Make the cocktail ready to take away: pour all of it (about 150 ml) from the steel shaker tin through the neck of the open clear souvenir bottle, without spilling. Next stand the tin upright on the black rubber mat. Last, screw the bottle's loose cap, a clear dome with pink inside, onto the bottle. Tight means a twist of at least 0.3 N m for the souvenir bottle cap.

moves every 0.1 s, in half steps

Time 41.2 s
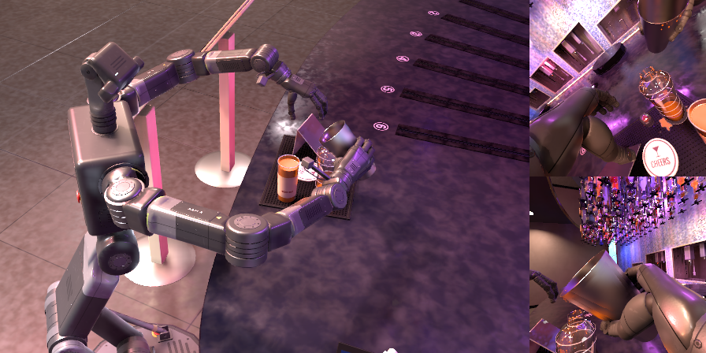C538 R568749600504539592573436524065t517507624i521588625m503587625r487586622l472584609e499735495 L545758658523597493408524530080t515501625i521406626m504406625r488405622l473404606e442739703

R465530472515502533500 L565562474502502506500e558514449
R468528474512506534500 L563558474501502504500
R467524478512508534500e478528467 L564558476501502504500
R467528478512510536500 L562562477501502504500
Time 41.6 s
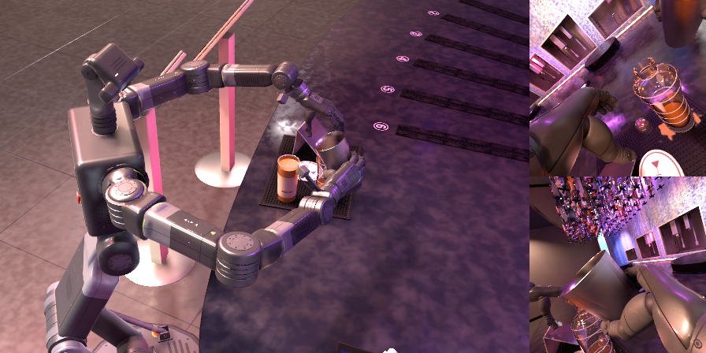C538 R562756595500531595587454515065t517507624i520588625m503587625r487586622l472584609e494741487 L559771653519598493407520532080t515501625i521406626m504406625r488405622l473404606e453742692

R467526480512510536500 L556560478503502503500
R467524478512508534500e477514471 L551558482
R466524481512508534500e483480478 L544556486
R467522480512510534500e486466479 L537554490500500500500
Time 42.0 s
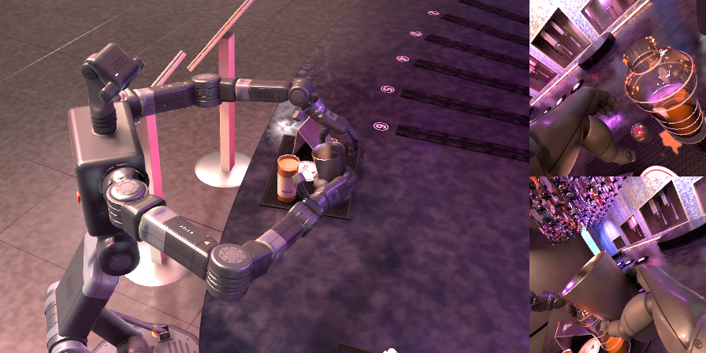C538 R556761590500523597597476506065t517507624i520588625m503587625r487586622l472584609e489744480 L569783649517598494407518533080t515501625i521406626m504406625r488405622l473404606e462747679

R468524482511510532500 L529550492
R472520483510510528500 L525542493
R480514489506506521500 L517530493
R486506494504504513500 L509518495
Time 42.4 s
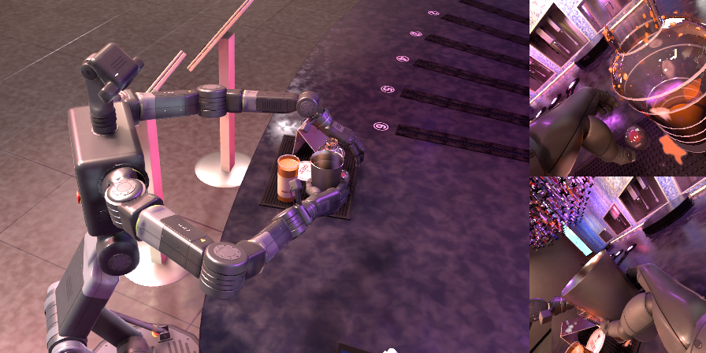C538 R552765587502517598600494499065t517507624i520588625m503587625r487586622l472584609e487740477 L574791647517598494407518533080t515501625i521406626m504406625r488405622l473404606e467750669

R491502498502502508500 L502508499
hold
hold
hold
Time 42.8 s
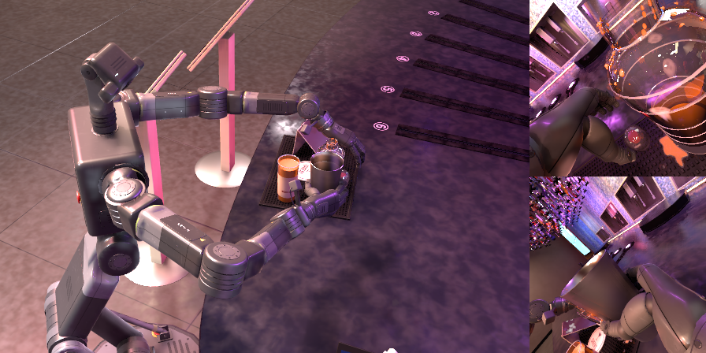C538 R552766587502516599600496498065t517507624i520588625m503587625r487586622l472584609e486739477 L575792647517598494407518533080t515501625i521406626m504406625r488405622l473404606e467751667

hold
hold
hold
R497494503 L495496504
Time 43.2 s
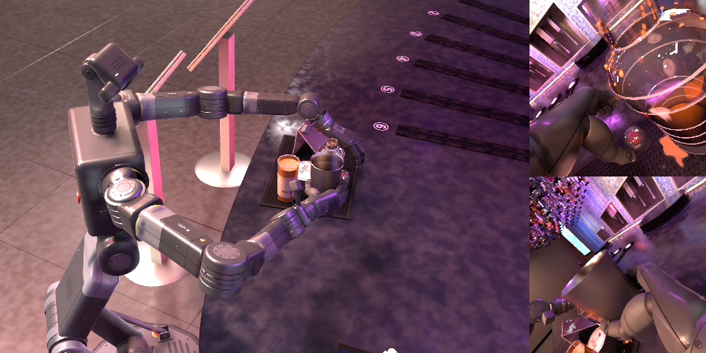C538 R552766586502516599600496498065t517507624i520588625m503587625r487586622l472584609e486739477 L575792647517598494407518533080t515501625i521406626m504406625r488405622l473404606e467751667

hold
hold
hold
L496504501t500499500i500502500m500502500r500502500l500507503
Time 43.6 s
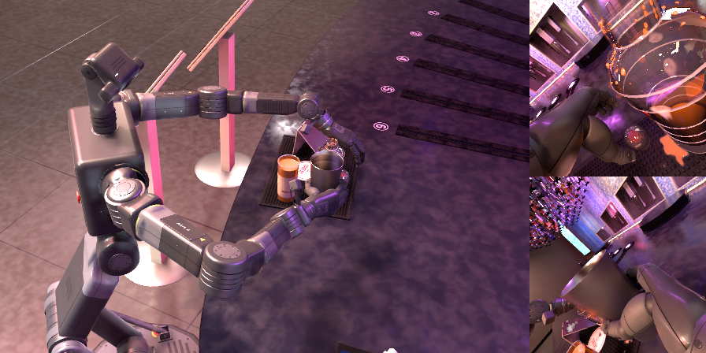C538 R552765587502516599600496498065t517507624i520588625m503587625r487586622l472584609e486739477 L575792648517598494407518533080t515500625i521406626m504406625r488405622l473404607e467751667

L496514501t500496500i500504500m500505500r500505500
L496530501i500504500r500505500
L496540501500498500500t500496500i500504500m500505500r500505500
L496542501t500496500i500504500m500504500r500504500
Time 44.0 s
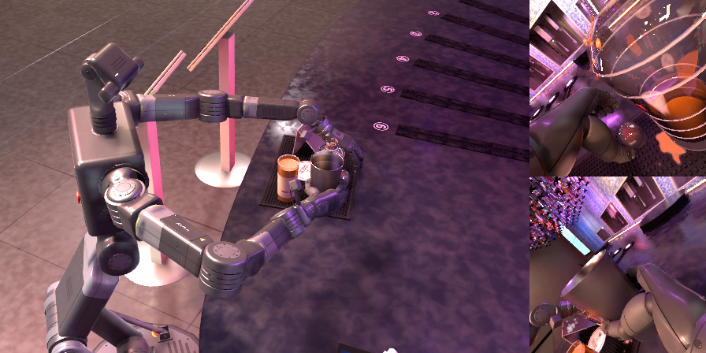C538 R552765587502516599600496498065t517507624i520588625m503587625r487586622l472584609e486739477 L575799648517598494407518533070t515496625i521411625m504411625r488411622l473411609e467753666

L496540501t500496500i500504500
L496534501t500491500i500504500m500502500
L494530502t500499500i500501500
L496520499t500492500i500504500m500503500
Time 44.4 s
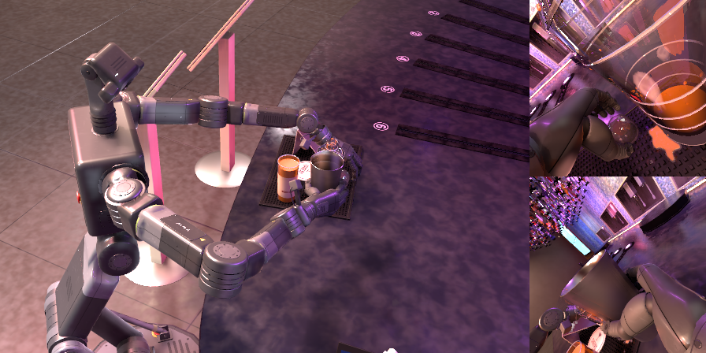C538 R552765587502516599600496498065t517507624i520588625m503587625r487586622l472584609e486739477 L575806648517598494407518532061t515490625i521414625m504414625r488413622l473411609e467757664

L496512501t500503500i500499500m499500500
Lm500499500
L494500502
hold
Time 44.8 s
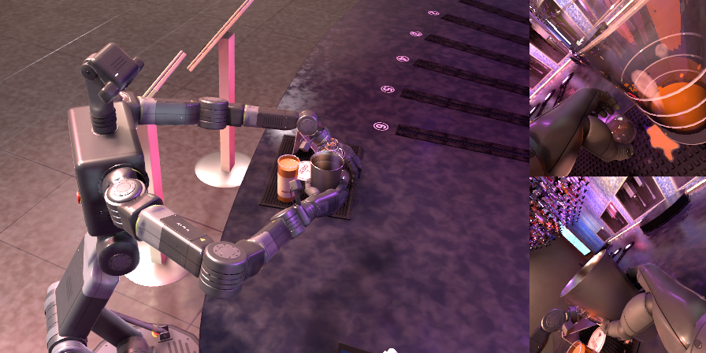C538 R552765587502516599600496498065t517507624i520588625m503587625r487586622l472584609e486739477 L575808648517598494407518532064t515492625i521414625m504414625r488413622l473411609e468758663

hold
hold
Lt500495500i500505500m500506500r500506500l500504500
Lt500490500i500511500m500511500r500511500l500509500
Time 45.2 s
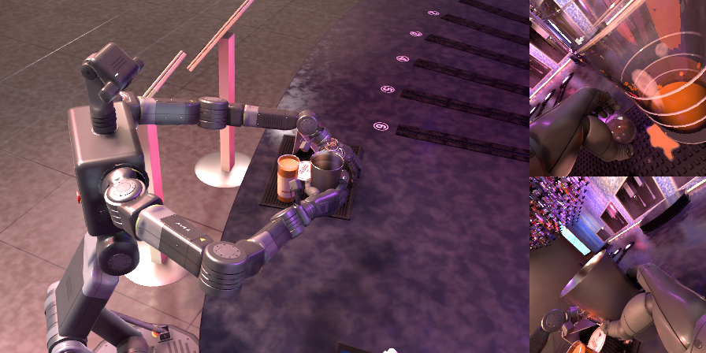C538 R552765587502516599600496498065t517507624i520588625m503587625r487586622l472584609e486739477 L575808648517598494407518532060t515491625i521416626m504416625r488416622l473414610e467758664

Lt500489500i500512500m500512500r500512500l500510500
Lt500489500i500512500m500512500r500512500l500509499
Lt500490500i500505500m500505500r500505500l500509500
Lt500495499i500503499m500502499r500504500l500505500
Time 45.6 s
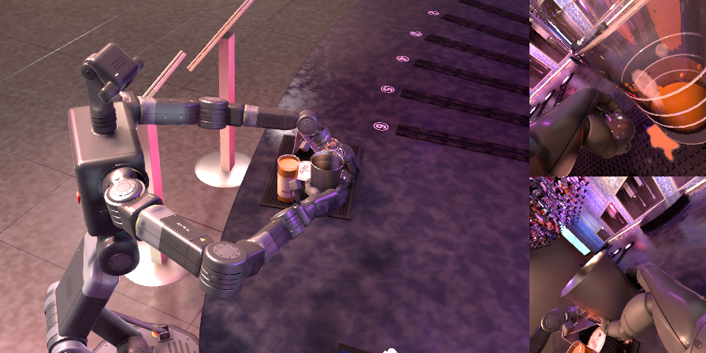C538 R552765587502516599600496498065t517507624i520588625m503587625r487586622l472584609e486739477 L575807648517598494407518532043t515483625i521426626m504426626r488428622l473425609e467758664

Lt502479495i500511497m500505498r500502500l500503500
Rt500546489r501494500 Lt503465489i499519495m500510497
L495490504t504461486i499521494m500512496
L491478507500498500500t503461486i499524494m501515496r500501500l500501500
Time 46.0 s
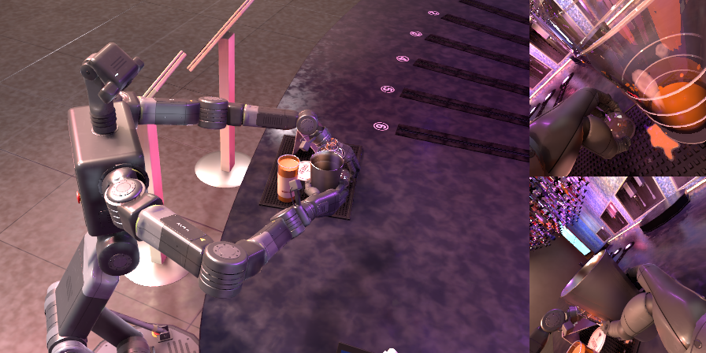C538 R552765587502516599600496498065t517507624i521588625m503587625r487586622l472584609e486739477 L575807648517598494407518532040t516480624i521425625m503425625r488430622l473428609e467758664

L486458510500492500500i499525493r500503500l500503500
L480436516500488500500m501516495e484470554
L475412522499484498500i499526493e480452564
L472394525499482498500
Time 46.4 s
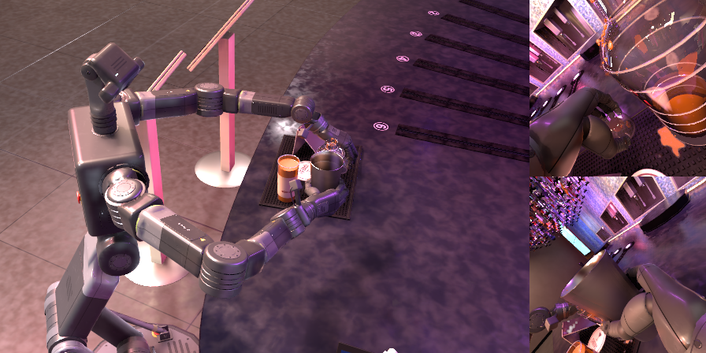C538 R552766587502516599600496498065t517507624i521588625m503587625r487586622l472584609e486739477 L571793651518598496405518524039t515479624i521425626m504425626r488433622l473431609e464752675

R493494506 L472384525498480501500
R490488515501502498500 L473378522498476501500
R482476532501504498500 L478380519500472500500
R473464551503506497500 L482378517500470500500
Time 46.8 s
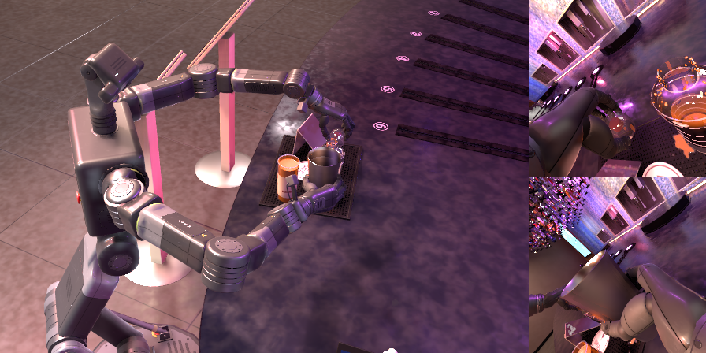C538 R550763591504515599600495496065t517507624i521588625m503587625r487586622l472584609e488737478 L567769655519598499402519506039t515479624i521426626m504425626r488433622l473431609e460740682

R463450570505506496500 L485378514501468502500e500426485
R458446582505508496500 L487378512501468502500e503422474
R454440588505510495500 L489382511500468500500
R452440588505512495500 L490398509500472500500
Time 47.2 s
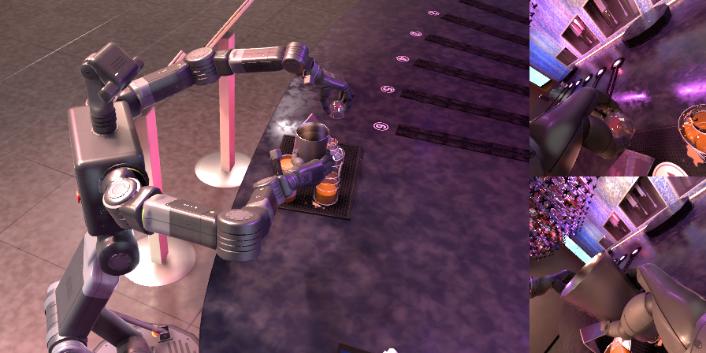C538 R543753605510512599599493491065t517507624i521588625m503587625r487586622l472584609e494726490 L565748658518598502403518487039t515479624i521426626m504425626r488433622l473431609e460725679

R452440590505510496500 L491420507500478500500
R453440592505510496500 L493442504500484500500
R458454588505512496500 L495468505500490500500
R459474592503516497500
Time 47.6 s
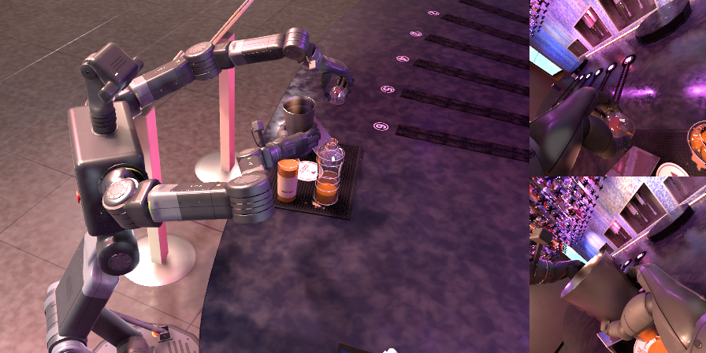C538 R534742625519507598598491481065t517507624i521588625m503587625r487586622l472584609e500716509 L565736659517598504405518474039t515479624i521426626m504425626r488433622l473431609e461718674

R466500593500518500500 L497496503
R472526593497522503500t502546489e513486644
R478546591495526505500e502492655
R480558591493526506500e493514654 L496498499
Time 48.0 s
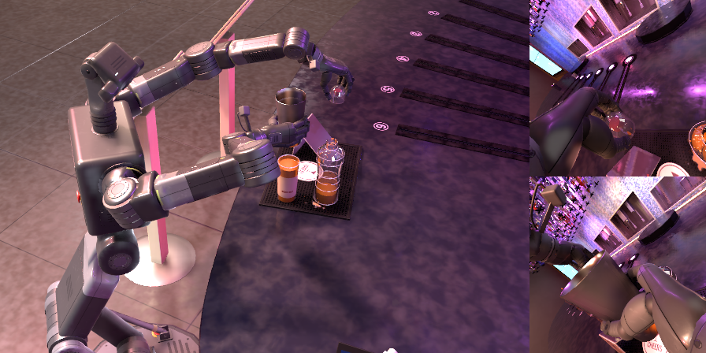C538 R529748643535510593594492466065t517507624i521588625m503587625r487586622l472584609e503713537 L565736659517598504405518475039t515479624i521426626m504425626r488433622l473431609e461718673

R481564588493526506500
R480568584493526506500
R482568571495524505500e488582605
R486574556497518505500e495608572
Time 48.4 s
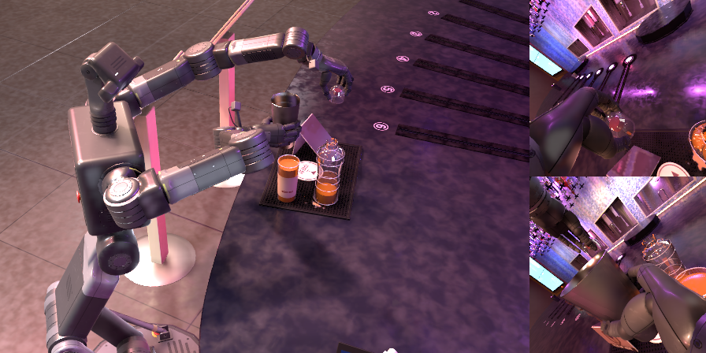C538 R526763660550516585587494451065t517507624i521588625m503587625r487586622l472584609e500724563 L564736660517598504405518475039t515479624i521426626m504425626r488433622l473431609e461718673

R493580535497512503500e501616539
R496584516e499610519
R499582502500502500500e499604502
R499576496e497600490 Lt502463486
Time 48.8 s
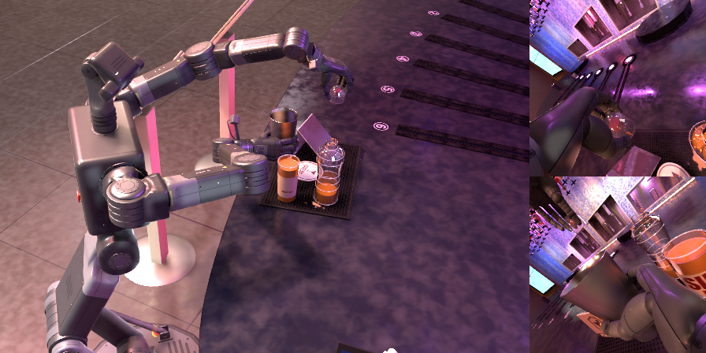C538 R526781664553517583585495447065t517507624i521588625m503587625r487586622l472584609e500747569 L564736659517598504405518475039t515479624i521426626m504425626r488433622l473431609e461718673

R498564494e493586491
R497552497e491572490
R497538497e492554492
R499524496e493538496
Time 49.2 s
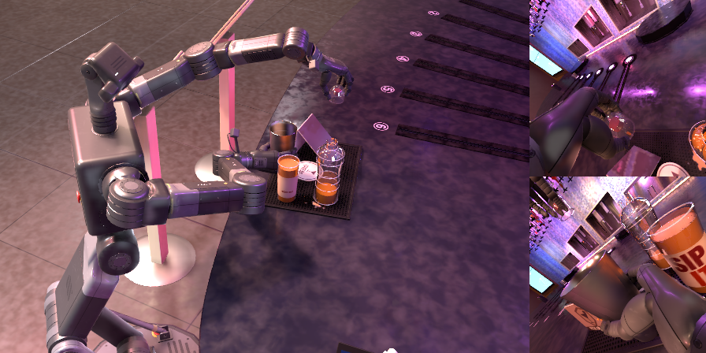C538 R526791663553517583585494447065t517507624i521588625m503587625r487586622l472584609e498762567 L564736660517598504405518475039t514480624i521426626m504425626r488433622l473431609e461718673

R498512499e495526495
R498506499e495524495
R497504497
hold
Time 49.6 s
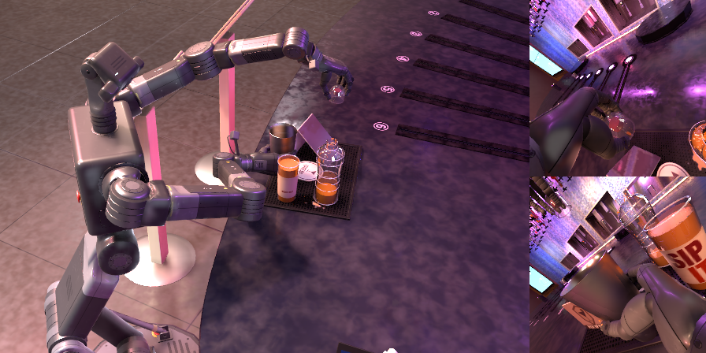C538 R526793663553517583585495447065t517507624i521588625m503587625r487586622l472584609e497766566 L564736659517598504405518475039t514480624i521426626m504425626r488433622l473431609e461718673

hold
hold
hold
hold
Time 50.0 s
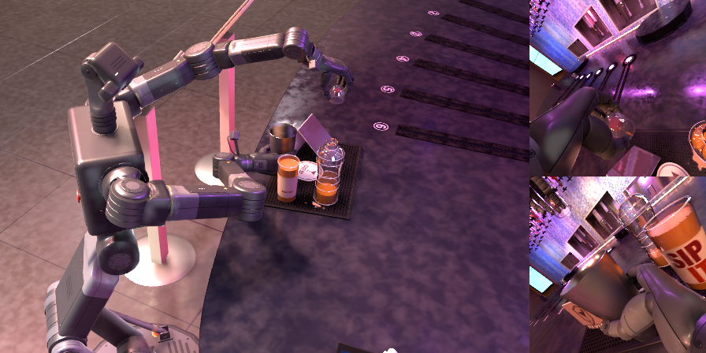C538 R526793663553517583585495447065t518507624i521588625m503587625r487586622l472584609e497766566 L564736659517598504405518475039t514480624i521426626m504425626r488433622l473431609e461718673

L498498494
hold
hold
hold
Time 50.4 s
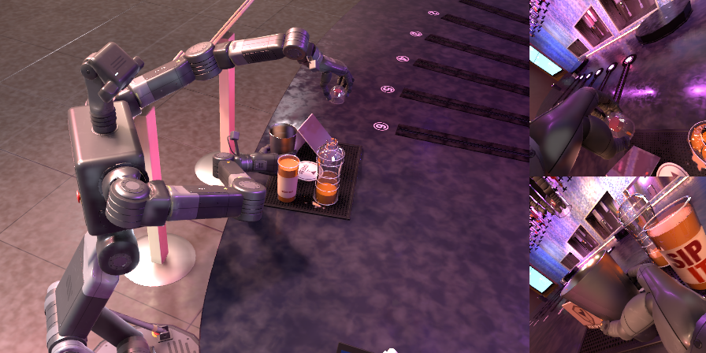C538 R526793663553517583585495447065t518507624i521588625m504587625r487586622l472584609e497766566 L565736659517598504405518475039t514480624i521426626m504425626r488433622l473431609e461718673

Rt501535494i500480499m501489499r500496500
Rt500512500i500493500m500496500r500499500l500499500
R499498498t500499500i500501500m500501500r500501500l500501500
Rt500499500i500501500m500501500r500501500l500502500
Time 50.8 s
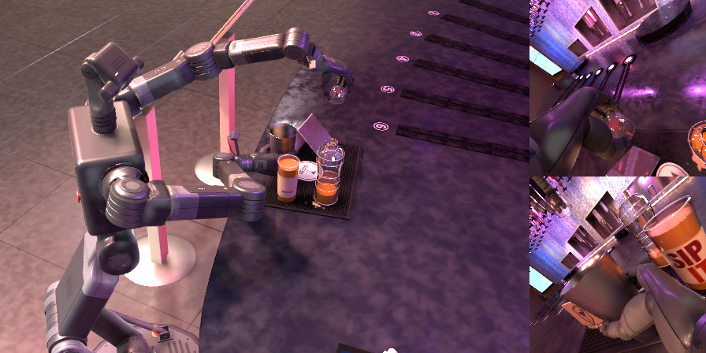C538 R526793663553517583585494448069t518505624i521589625m504588626r487587622l472584609e497766566 L565736659517598504405518475039t514480624i521426626m504425626r488433622l473431609e461718673

Rt500499500i500502500m500502500r500502500l500502500
Rt500499500i500502500m500502500r500503500l500503500
Rt499494500i500505500m500505500r500506500l500507499
Rt498490500i500510500m500510500r500511500l500512497
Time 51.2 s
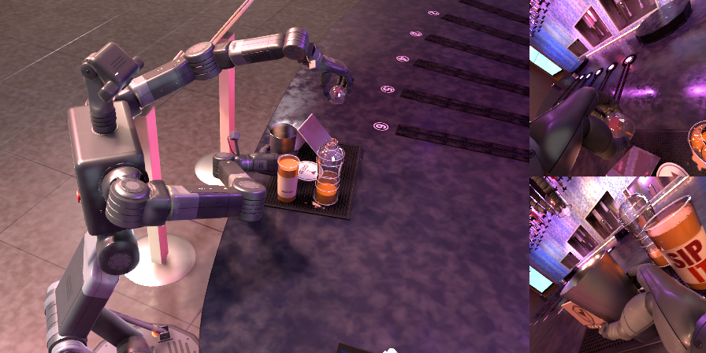C538 R526793663553517583585495447077t518501624i521594625m504592626r487592622l472591608e497766566 L564736659517598504405518475039t514480624i521426626m504425626r488433622l473431609e461718673

Rt498487500i500510500m500515500r500511500l500513495
Rt498488499i500507500m500513500r500512500l500512494
Ri500505499
Rr500505500
